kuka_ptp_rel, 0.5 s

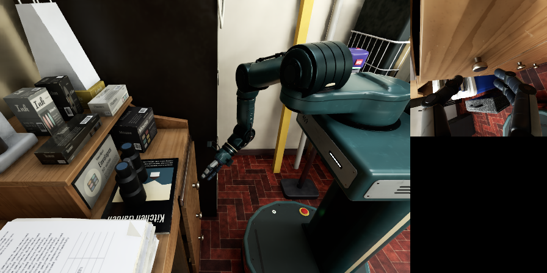R joints -3 74 103 81 76 54 -27, 429 -113 134, 67 48 -57, -21 -61 -76, 47, tips 0 -31 123, 10 31 123, -10 31 123. Torso joints 642. Camera 401 395 709, 4 -80 -60, -100 -2 -3

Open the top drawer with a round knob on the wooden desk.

PTP_REL {A1 -0.94, A2 -3.69, A3 4.18, A4 -5.69, A5 3.59, A6 0.56, A7 1.75}
GRIP(47.5)
